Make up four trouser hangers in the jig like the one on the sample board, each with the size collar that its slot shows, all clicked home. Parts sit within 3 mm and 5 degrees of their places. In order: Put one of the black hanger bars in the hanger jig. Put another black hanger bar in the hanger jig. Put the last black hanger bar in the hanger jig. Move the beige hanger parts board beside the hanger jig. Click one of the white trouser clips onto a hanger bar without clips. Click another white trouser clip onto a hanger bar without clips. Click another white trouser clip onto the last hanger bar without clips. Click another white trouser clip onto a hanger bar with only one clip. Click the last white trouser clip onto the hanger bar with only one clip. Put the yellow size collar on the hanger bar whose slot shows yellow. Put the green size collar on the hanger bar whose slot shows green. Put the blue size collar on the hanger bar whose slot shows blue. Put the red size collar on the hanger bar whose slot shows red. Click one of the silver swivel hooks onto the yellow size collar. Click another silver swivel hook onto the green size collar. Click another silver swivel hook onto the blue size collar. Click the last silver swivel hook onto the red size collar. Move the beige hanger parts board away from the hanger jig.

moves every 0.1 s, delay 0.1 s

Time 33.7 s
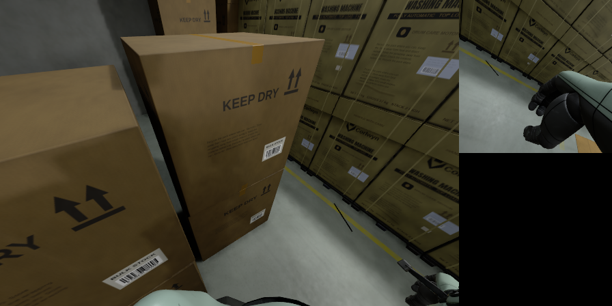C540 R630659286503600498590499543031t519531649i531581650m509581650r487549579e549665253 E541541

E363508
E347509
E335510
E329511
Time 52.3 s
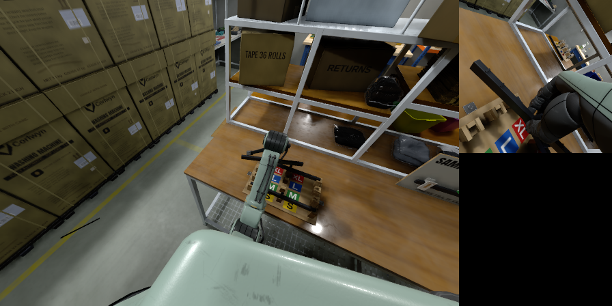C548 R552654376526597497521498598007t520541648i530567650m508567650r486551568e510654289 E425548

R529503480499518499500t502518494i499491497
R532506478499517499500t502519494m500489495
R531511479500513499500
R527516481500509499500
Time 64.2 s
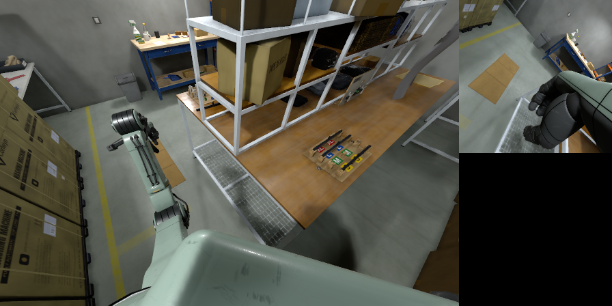C548 R410636382519597514449498586031t519531649i531581650m508581650r487548580e450641301 E425548

R500499499 B530499485
B526499487
B523499489
B520500491
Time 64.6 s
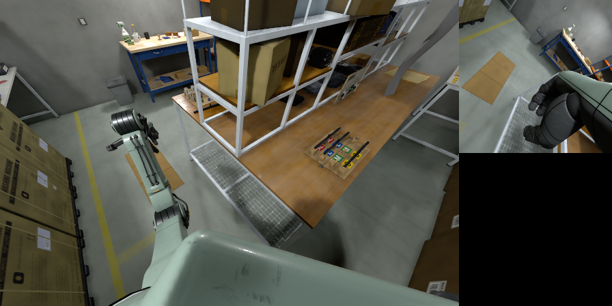C548 R410636381519597514449498586031t519531649i531581650m508581650r487548580e449641301 E425548

B517500493
B514500493
B510500493
B507500495
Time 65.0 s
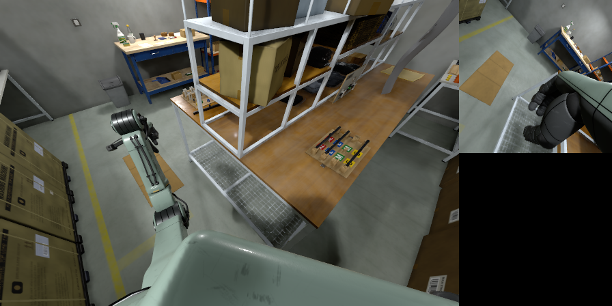C548 R410636381519597514449498586031t519531649i531581650m508581650r487548580e450641301 E425548

hold
B502500497
B503500496
B507500494
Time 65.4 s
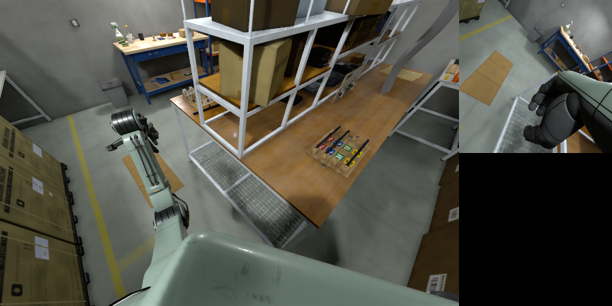C548 R410636381519597514449498586031t519531649i531581650m508581650r487548580e449641301 E425548

B510500493
B514500492
B517500491
B521500489
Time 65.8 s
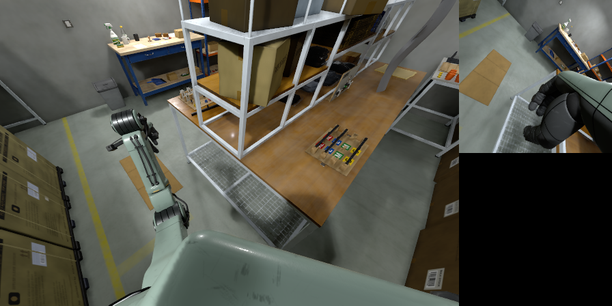C548 R410636381519597514449498586031t519531649i531581650m508581650r487548580e449641301 E425548

B524500487
B527500486
B530499484
B534499481
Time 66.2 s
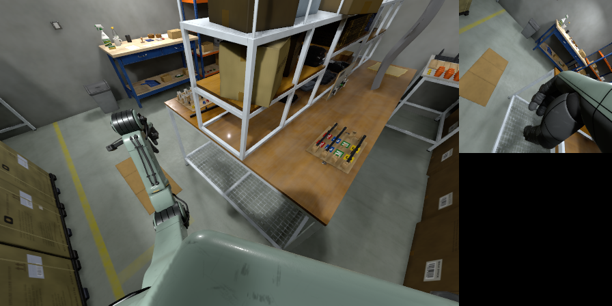C548 R410636381519597514449498586031t519531649i531581650m508581650r487548580e449641301 E425548

B537499480
R500501501 B539499478
B542499476
B545499475
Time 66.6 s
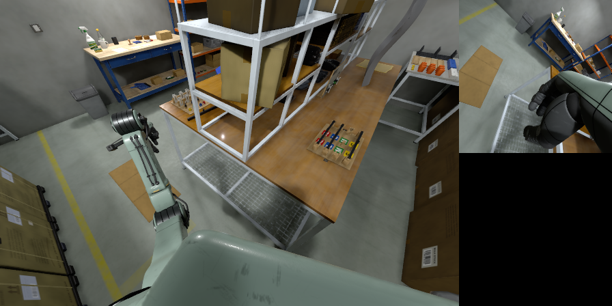C548 R410636382519597514449498586031t519531649i531581650m508581650r487548580e449641301 E425548

B547499472
B549499470
B552498469
R500500500 B554498468
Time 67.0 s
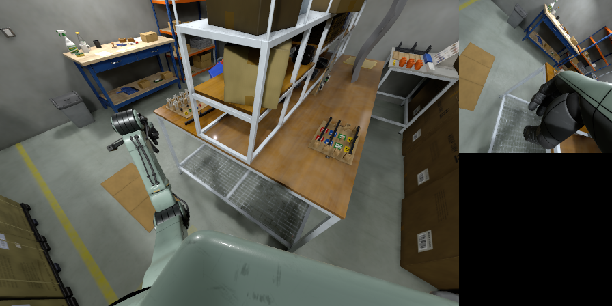C548 R410636382519597514449498586031t519531649i531581650m508581650r487548580e449641301 E425548

B556498468
B558498467
B560498465
B561498465
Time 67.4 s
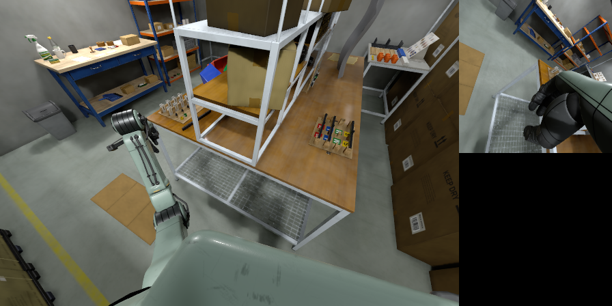C548 R410636382519597514449498586031t519531649i531581650m508581650r487548580e449642301 E425548

B562498464
B563498463
B564498462
B565497461
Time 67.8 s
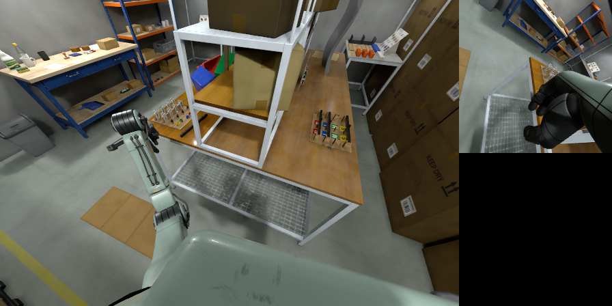C548 R410636382519597514449498586031t519531649i531581650m508581650r487548580e449642301 E425548

B566497460
B566497462
B566498462
B566498462
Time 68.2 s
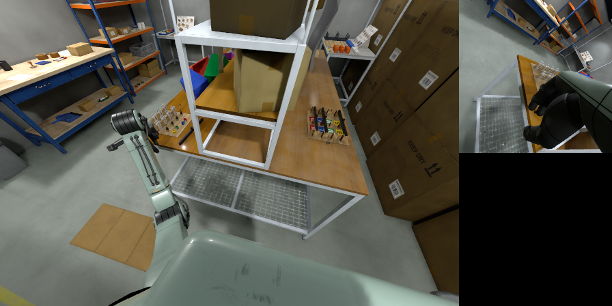C548 R410636381519597514449498586031t519531649i531581650m508581650r487548580e449641301 E425548

B566497461
B566497461
B566498463
B565498463
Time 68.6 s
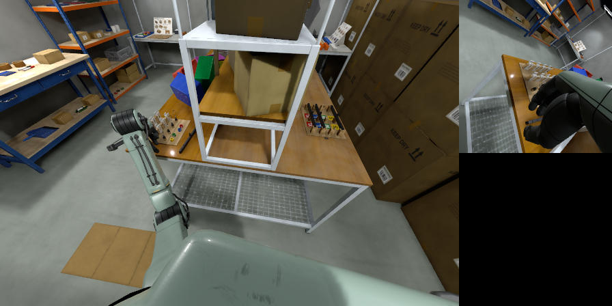C548 R410636381519597514449498586031t519531649i531581650m508581650r487548580e449641301 E425548

B564498462
B563498463
B562498464
B560498464
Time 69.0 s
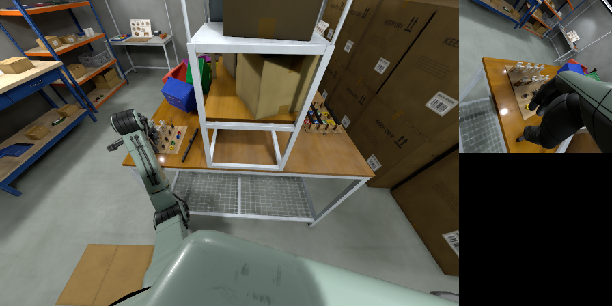C548 R410636381519597514449498586031t519531649i531581650m508581650r487548580e449641301 E425548

B559498465
B557498467
B555498468
B553498469
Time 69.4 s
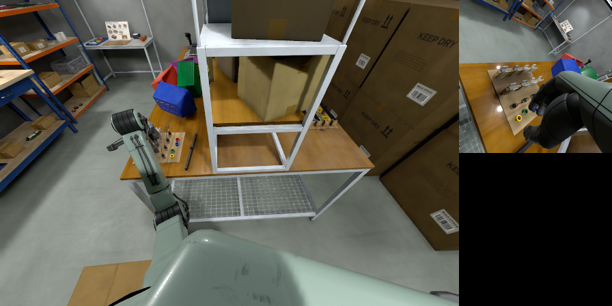C548 R410636381519597514449498586031t519531649i531581650m508581650r487548580e450641301 E425548

B551498470
B550498472
B548498474
B544499476
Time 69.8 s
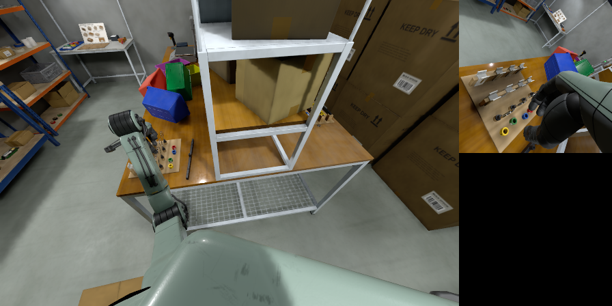C549 R407637376518598513449498586031t519531649i531581650m508581650r487548580e445642291 E425548

B541499478
B538499479
R505497496500500500500 B534499480
B532499482
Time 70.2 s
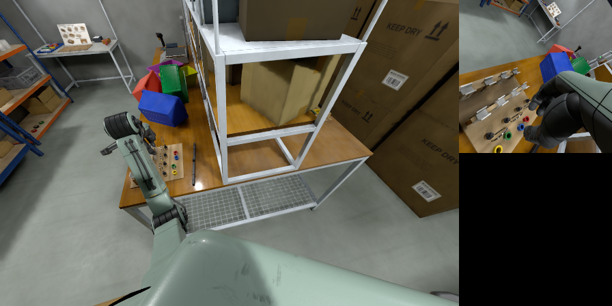C548 R408635375518597514449497586030t519531649i531581650m508581650r487549580e444643292 E425548

B529499485
B527500490
B525500493
B521500491
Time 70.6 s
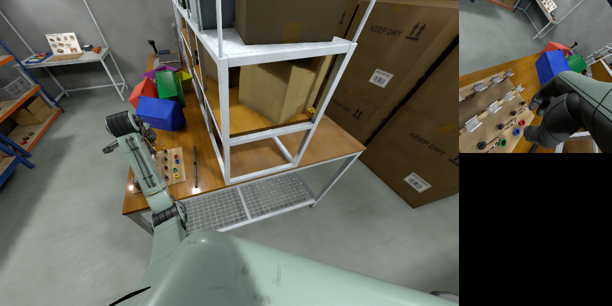C547 R405634383519597515449497586030t519531649i531581650m508581650r487549580e441642306 E425548

B517500491
B513500493
R501496494 B509500494
B505500495
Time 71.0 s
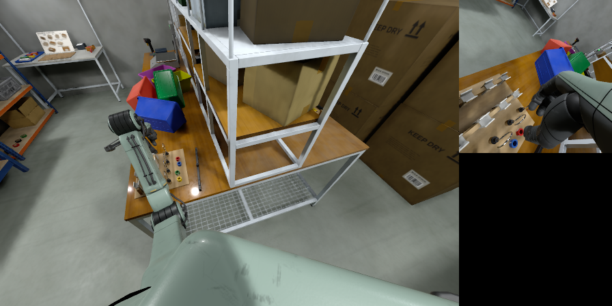C547 R405636383519597513449498586030t519531649i531581650m508581650r487549580e443641302 E425548

hold
B500500501
B502500510
B504500522
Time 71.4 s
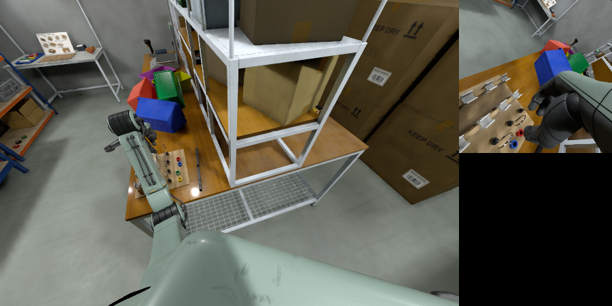C548 R405637382519597513449498586030t519531649i531581650m508581650r487549580e442642301 E425548

B505500534
R496502500 B506500543
R497503501 B507500550
B508500555
